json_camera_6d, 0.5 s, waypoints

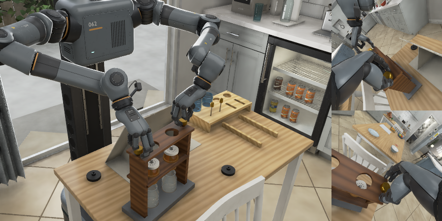R -83 116 1039, -4 86 51, 65 41 -64, 48, tips 16 14 123, 26 79 124, 6 79 125, -13 40 66. L 61 33 1193, -3 86 51, 82 -27 51, 21, tips 17 -26 124, 25 -63 124, 6 -64 124, -14 -43 56. Base. Camera 937, 3 -86 -51
{"right": {"position": [-0.083, 0.116, 1.039], "rotation": [0.757, -0.303, 0.579, 0.652, 0.407, -0.639], "gripper": 0.048, "thumb": [0.016, 0.014, 0.123], "index": [0.026, 0.079, 0.124], "middle": [0.006, 0.079, 0.125], "ring": [-0.013, 0.040, 0.066]}, "left": {"position": [0.061, 0.033, 1.193], "rotation": [-0.576, -0.431, 0.695, 0.817, -0.268, 0.511], "gripper": 0.021, "thumb": [0.017, -0.026, 0.124], "index": [0.025, -0.063, 0.124], "middle": [0.006, -0.064, 0.124], "ring": [-0.014, -0.043, 0.056]}, "base": [0.000, 0.000, 0.000]}

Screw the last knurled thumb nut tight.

{"right": {"position": [-0.083, 0.115, 1.039], "rotation": [0.244, -0.486, 0.840, 0.969, 0.159, -0.189], "gripper": 0.048, "thumb": [0.017, 0.014, 0.124], "index": [0.026, 0.078, 0.124], "middle": [0.006, 0.079, 0.124], "ring": [-0.013, 0.041, 0.065]}, "left": {"position": [0.060, 0.033, 1.193], "rotation": [-0.576, -0.431, 0.695, 0.817, -0.268, 0.511], "gripper": 0.007, "thumb": [0.019, -0.052, 0.116], "index": [0.025, -0.052, 0.121], "middle": [0.006, -0.050, 0.118], "ring": [-0.013, -0.043, 0.056]}, "base": [0.000, 0.000, 0.000]}
